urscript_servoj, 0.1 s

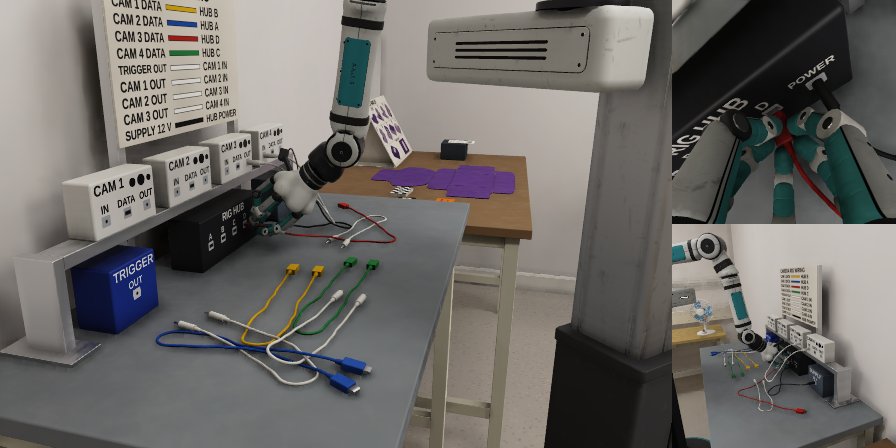R joints -20 73 97 149 39 7, 624 288 51, 52 53 -67, -47 -48 -74, 18, tips 0 -16 147, 17 -5 147, 10 14 148, -10 14 147, -16 -5 147. Torso joints 930. Base. Camera -490 700 401, 85 -45 -29, -47 -88 0
servoj([-0.3404, 1.2749, 1.6885, 2.5931, 0.6788, 0.1262])
rq_move(227)
set_thumb([0.000, -0.016, 0.147])
set_index([0.017, -0.005, 0.147])
set_middle([0.010, 0.014, 0.148])
set_ring([-0.010, 0.014, 0.147])
set_little([-0.016, -0.005, 0.147])
set_torso([0.930])
set_base([0.000, 0.000, 0.0000])

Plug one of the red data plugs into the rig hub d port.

servoj([-0.3444, 1.2729, 1.6760, 2.5889, 0.6674, 0.1358])
rq_move(255)
set_thumb([0.000, -0.011, 0.144])
set_index([0.009, -0.003, 0.143])
set_middle([0.005, 0.006, 0.143])
set_ring([-0.004, 0.006, 0.142])
set_little([-0.008, -0.003, 0.143])
set_base([0.000, 0.000, 0.0002])
